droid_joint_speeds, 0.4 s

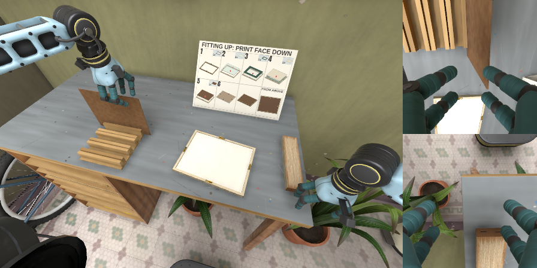R joints 57 70 -72 123 74 -85 -38, 386 -262 915, 0 0 -100, 0 100 0, 80, tips 19 -48 131, 19 48 131, -19 48 131, -19 -48 131. L joints 128 67 -123 94 -79 81 21, 516 380 1089, 19 -2 -98, 98 -5 19, 29, tips 19 23 131, 19 -23 131, -19 -23 131, -19 23 131. Torso joints 736. Base. Head 14 49. Camera 129 19 1434, 64 16 -75, 25 -97 0

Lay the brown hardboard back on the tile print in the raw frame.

[0.00, 0.00, 0.00, 0.00, 0.00, 0.00, 0.00, 0.29, 0.000, 0.000, 0.000, 0.000, 0.000, 0.000, 0.000, 0.000, 0.000, 0.000, 0.000, 0.000, -0.20, -0.26, -0.02, -1.03, 0.20, 0.13, -0.72, 0.74, 0.000, 0.000, 0.000, 0.000, 0.000, 0.000, 0.000, 0.000, 0.000, 0.000, 0.000, 0.000, 0.000, 0.000, 0.000, 0.000, 0.00, 0.00]
